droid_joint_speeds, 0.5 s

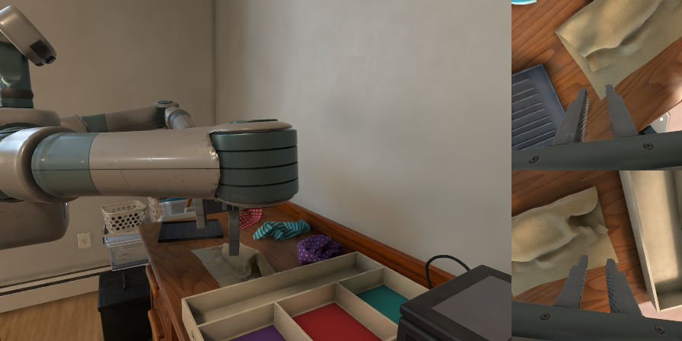R joints 98 55 -96 127 -87 87 -77, 481 -259 97, 0 0 -100, -50 -87 0, 28. L joints 103 17 -104 116 94 -67 68, 483 -37 87, 3 -15 -99, -51 -85 12, 28. Torso joints 580. Base. Camera 158 -876 423, 52 84 -18, 85 -52 2

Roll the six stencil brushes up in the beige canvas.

[-0.03, 0.09, -0.06, 0.12, -0.08, -0.05, -0.58, 0.78, 0.05, -0.19, -0.09, -0.06, 0.09, -0.07, 0.71, 0.78, -0.003, 0.000, 0.000, 0.000]
